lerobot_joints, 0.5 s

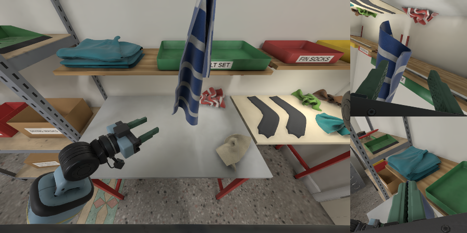R joints 117 30 -33 98 86 -73 -171, 542 -86 1359, 51 82 -27, 85 -53 0, 2. L joints 34 26 -17 139 40 -53 -2, 466 93 984, 70 -69 -18, 71 71 0, 60. Torso joints 400. Base. Head 0 46. Camera 197 0 1306, 70 0 -72, 0 -100 0
{"right_j1.pos": 117.1, "right_j2.pos": 30.3, "right_j3.pos": -32.9, "right_j4.pos": 97.7, "right_j5.pos": 85.9, "right_j6.pos": -73.0, "right_j7.pos": -171.0, "right_grip.pos": 2, "left_j1.pos": 33.9, "left_j2.pos": 25.5, "left_j3.pos": -16.7, "left_j4.pos": 139.5, "left_j5.pos": 40.2, "left_j6.pos": -52.8, "left_j7.pos": -2.4, "left_grip.pos": 55, "t1.pos": 399.9, "forward.pos": 0.0, "left.pos": 0.0, "turn_left.pos": 0.0, "pan.pos": 0.1, "tilt.pos": 45.8}

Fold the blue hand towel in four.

{"right_j1.pos": 117.1, "right_j2.pos": 30.2, "right_j3.pos": -32.8, "right_j4.pos": 97.6, "right_j5.pos": 86.0, "right_j6.pos": -73.0, "right_j7.pos": -171.1, "right_grip.pos": 0, "left_j1.pos": 37.3, "left_j2.pos": 18.5, "left_j3.pos": -21.0, "left_j4.pos": 138.6, "left_j5.pos": 30.6, "left_j6.pos": -57.6, "left_j7.pos": 0.8, "left_grip.pos": 43, "t1.pos": 399.9, "forward.pos": 0.1, "left.pos": 0.0, "turn_left.pos": 0.0, "pan.pos": 0.1, "tilt.pos": 45.8}
